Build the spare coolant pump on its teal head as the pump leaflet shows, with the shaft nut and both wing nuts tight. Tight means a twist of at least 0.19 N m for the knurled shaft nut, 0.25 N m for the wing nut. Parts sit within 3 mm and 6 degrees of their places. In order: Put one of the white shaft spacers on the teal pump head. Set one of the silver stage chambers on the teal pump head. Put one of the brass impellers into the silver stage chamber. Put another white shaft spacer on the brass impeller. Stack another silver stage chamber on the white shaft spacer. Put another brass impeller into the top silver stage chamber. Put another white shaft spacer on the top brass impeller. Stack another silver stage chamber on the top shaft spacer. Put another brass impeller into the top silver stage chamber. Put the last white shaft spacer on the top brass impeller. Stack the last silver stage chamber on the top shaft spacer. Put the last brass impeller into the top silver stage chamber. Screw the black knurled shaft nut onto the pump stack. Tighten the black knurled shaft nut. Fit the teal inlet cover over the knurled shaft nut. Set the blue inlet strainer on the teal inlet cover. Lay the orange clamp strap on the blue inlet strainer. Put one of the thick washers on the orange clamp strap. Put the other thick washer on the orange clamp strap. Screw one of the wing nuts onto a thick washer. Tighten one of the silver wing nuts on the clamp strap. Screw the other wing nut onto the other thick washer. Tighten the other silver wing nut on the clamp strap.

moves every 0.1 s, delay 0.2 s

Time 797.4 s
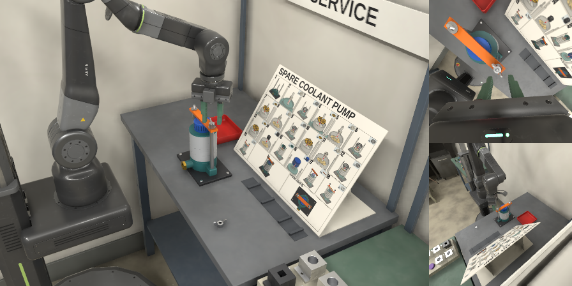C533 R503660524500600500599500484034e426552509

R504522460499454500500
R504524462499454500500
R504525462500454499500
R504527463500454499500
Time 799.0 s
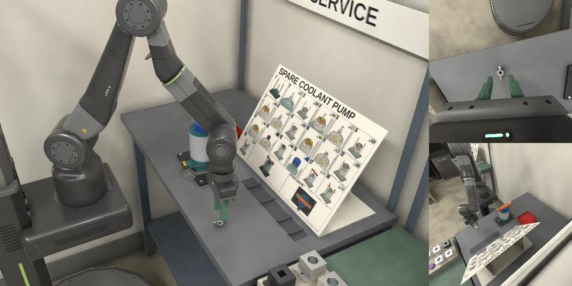C533 R509704476500600500466500594034e464567497

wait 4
R499499501
hold
hold
hold
R499504500
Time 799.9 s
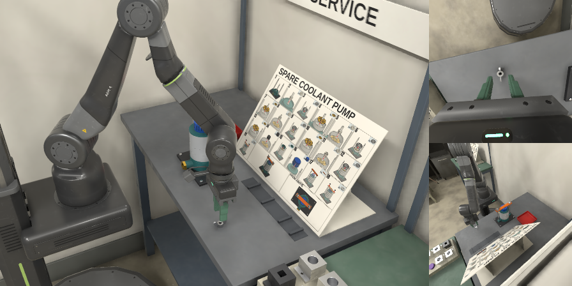C533 R509704476500600500467500594034e464567497

R498509500
R498515500
R499518501500501499500
R499516501
R499510501500500500500
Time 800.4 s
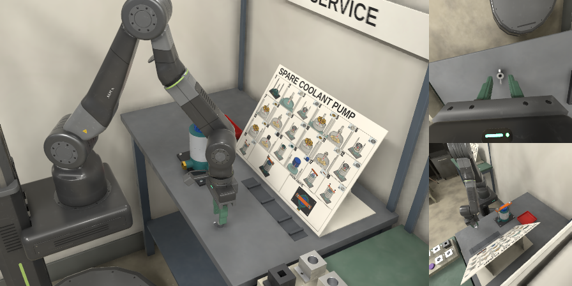C533 R508709476500600500467500594034e469570496

R499506500
R499504500
hold
hold
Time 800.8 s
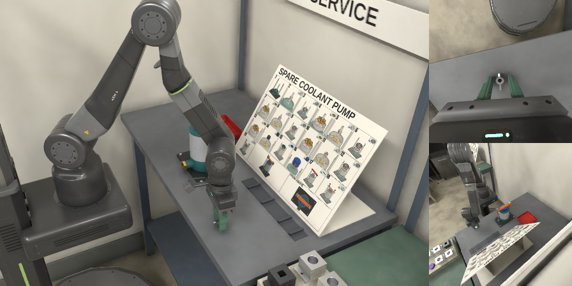C533 R508714476500600500467500594034e472573496

hold
R499499500500500500466
hold
hold
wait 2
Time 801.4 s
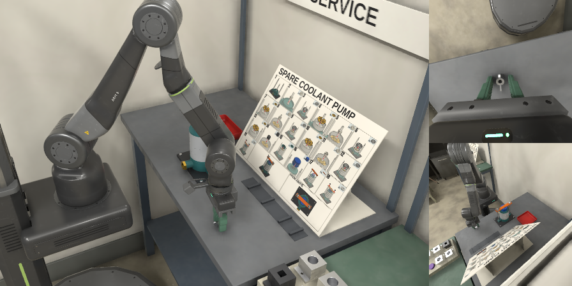C533 R508714476500600500467500594022e472573496

hold
R499495501
R498488502
R491480507500497500500
R481473514500492500500
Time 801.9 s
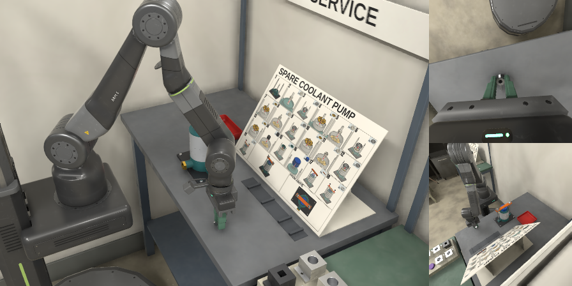C533 R508713477500600500467500594017e470571496

R474468523500484500500
R471467530500474500500
R471468535500467500500
R473469537500463500500
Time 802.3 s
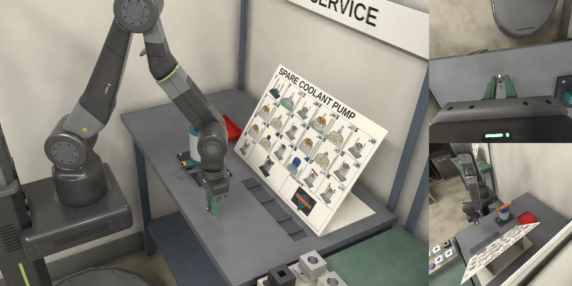C533 R500701484500600500451500587017e454561502

R475470538500462500500
R477471539501462501500
R481471542501461501500
R485471544501461501500
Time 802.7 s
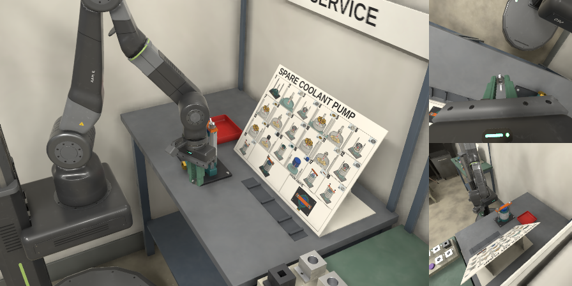C533 R489688500501600499413501549017e433554507

R488471546500461500500
R490472547500461500500
R493474547501462501500
R498475547501462501500
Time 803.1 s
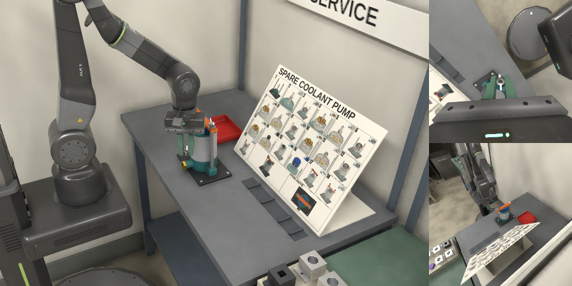C533 R483675519501600499400501492017e417551507

R502476548501461501500
R505478549501462500500
R508480549501466500500
R511482549500472500500
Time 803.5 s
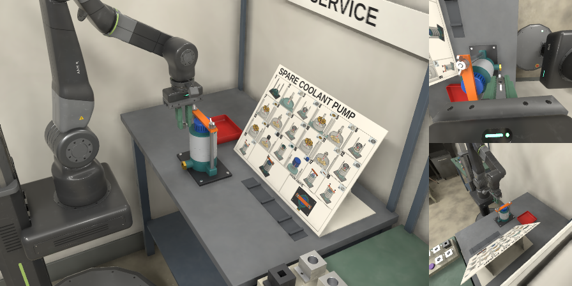C533 R482665539500600499421500439017e415551509

R512488543500481501500
R511496532501490501500
R508502519501496500500
R503506508
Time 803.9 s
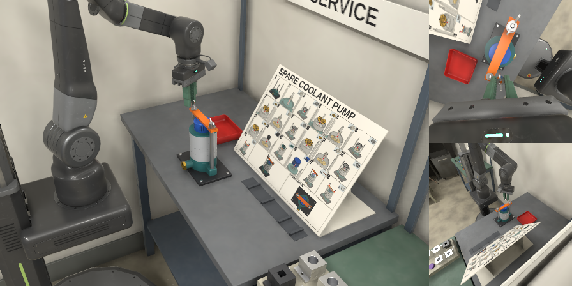C533 R487659559500600499448499415017e421552517

R500505502
R500503499
R500501499
hold
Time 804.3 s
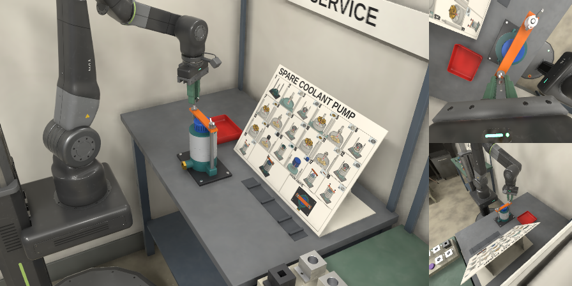C533 R488661562500600500449500414017e423553519

hold
hold
hold
R500500498
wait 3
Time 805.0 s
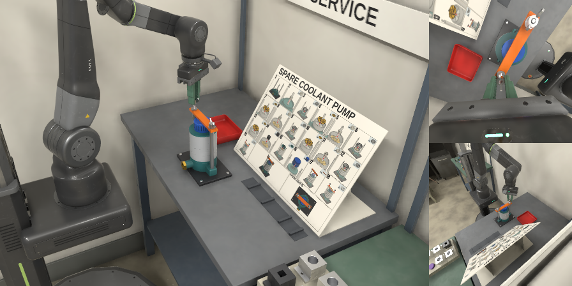C533 R488661562500600500449500414017e423553519

R500503499
R500506499
R500508499
R499508499
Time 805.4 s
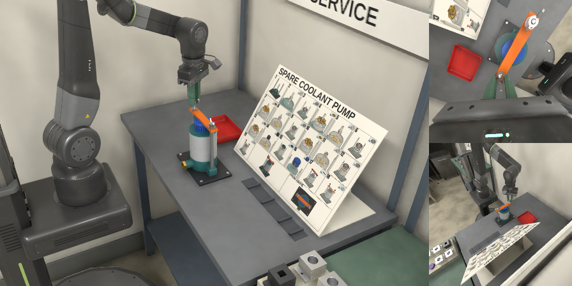C533 R489662562500600500449500414017e424553519

R499507499
R499505499
hold
hold
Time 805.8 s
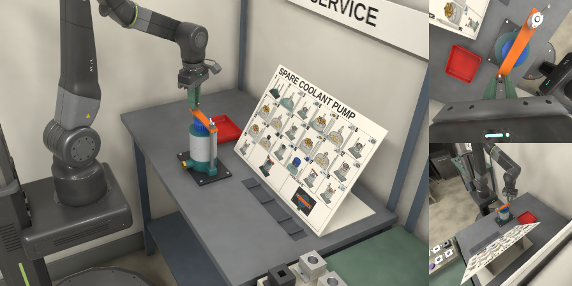C533 R489665562500600500449500414017e425553520

R499502498500513500500
R499502498500528500500
R499502498500542500500
R499502498500551500500
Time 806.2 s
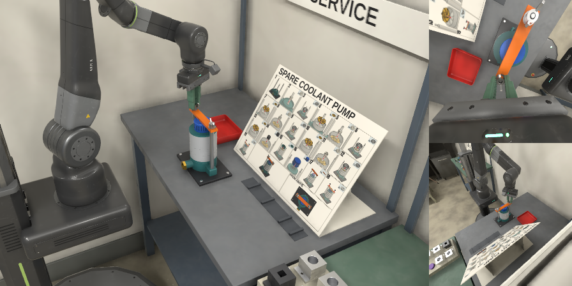C533 R489665562500600500433500426017e425553520

R499502498500556501500
R499502499500557501500
R498502499500556500500
R498502499500556500500
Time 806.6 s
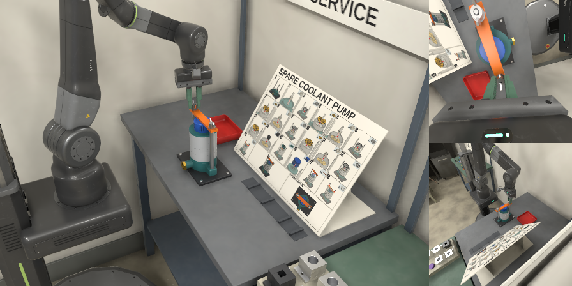C533 R488665562500600501400500496017e425553520

R499502499500557501500
R499502499500557501500
R499502499500556501500
R498502499500556500500
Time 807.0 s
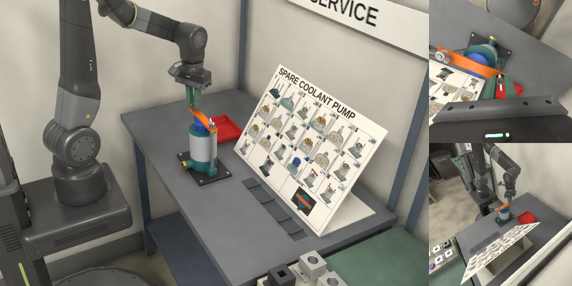C533 R488665562500600500430500571017e425553520

R499502499500556500500
R499502499500556501500
R499502499500557501500
R499502499500557500500
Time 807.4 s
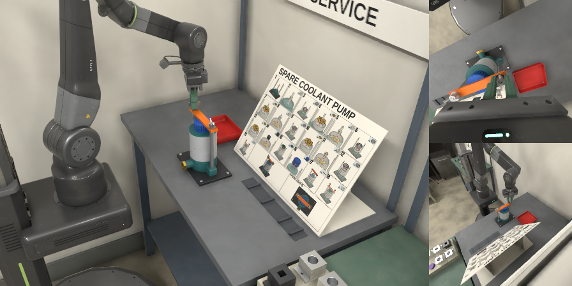C533 R488665562500600500505500600017e425553520

R499502499500556500500
R499501500500556500500
R499501499500557500500
R499501499501557500500
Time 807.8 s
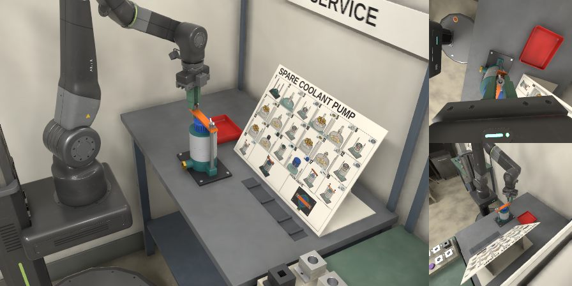C533 R488665562501600500578500563017e425554521

R500501499500556500500
R500501499500555500500
R499501499500549500500
R499501499500539500500
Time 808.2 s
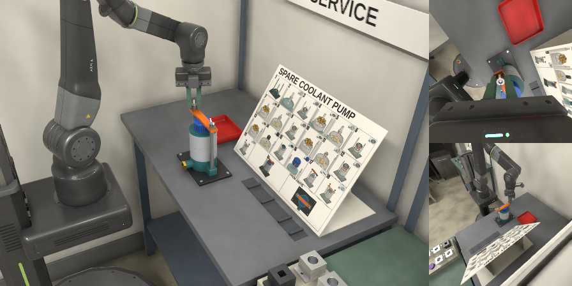C533 R488665562500600500599500485017e425554521

R499501499500522500500
R499501499500508500500
hold
hold
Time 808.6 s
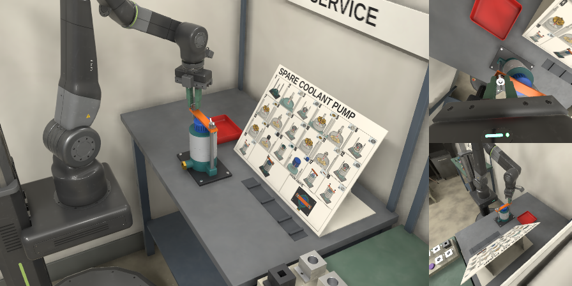C533 R489665562500600500587500451017e425554521

R499501499500500500531
hold
hold
hold
hold
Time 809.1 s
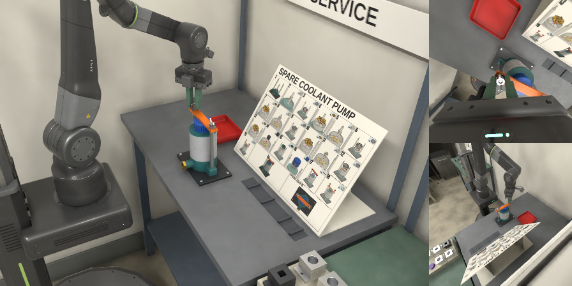C533 R488666562500600500587500450040e425554521

hold
R500500499500499500500
R499499499500492500500
R499498499500482500500
R500498499500467500500
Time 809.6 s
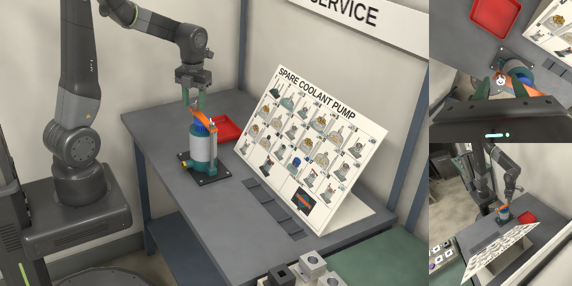C533 R488666562500600500588500452048e425554521

R500499499500453500500
R499500499500446500500
R499500500500445500500
R499499500500445500500
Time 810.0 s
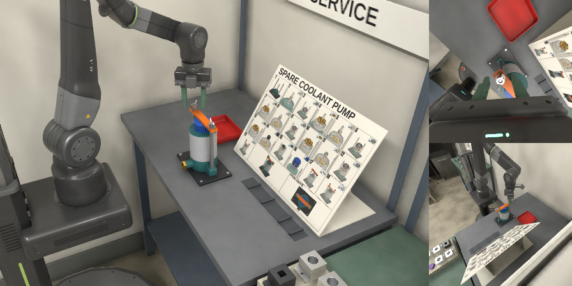C533 R488665562500600500600500506048e425554521

R500499499500445500500
R500500499500445501500
R500500499500445501500
R500500500500445500500
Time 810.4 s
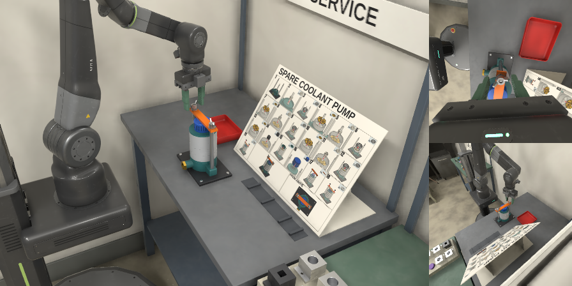C533 R488665562501600500563500578048e425554521

R499499500500445500500
R499500500500445500500
R500500499500445500500
R500500499500445500500
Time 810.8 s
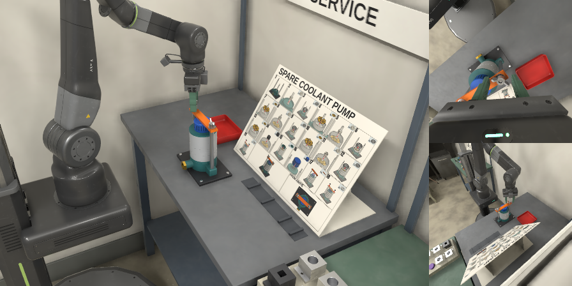C533 R488665562500600500485500599048e425554521

R499499499500445500500
R499499499500445500500
R499500499500445500500
R500500500500445500500
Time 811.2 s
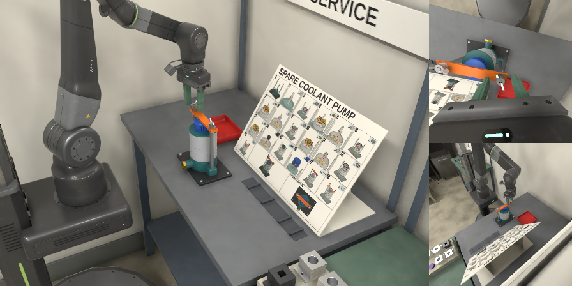C533 R488665562500600500417500556048e425554521

R500499500500445500500
R500499499500445500500
R499500499500445500500
R499500499500445500500
